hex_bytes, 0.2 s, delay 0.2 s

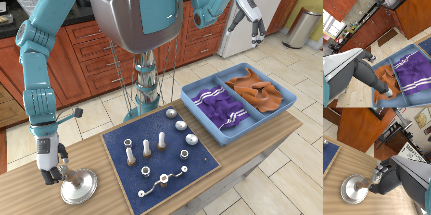R -298 550 222, -1 100 1, 5 1 -100, 36, tips 16 21 124, 24 72 125, 6 72 125. L 316 341 659, 0 100 0, -69 0 72, 96, tips 15 12 123, 21 -106 124, 4 -106 125. Base. Camera 713, 1 75 66, 100 -2 0

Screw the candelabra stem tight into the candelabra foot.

7F37FB8018017FF4A4B3180E8277E67F47FF7EE8008047F4800800800800800800000800800800800800800800800800800800800
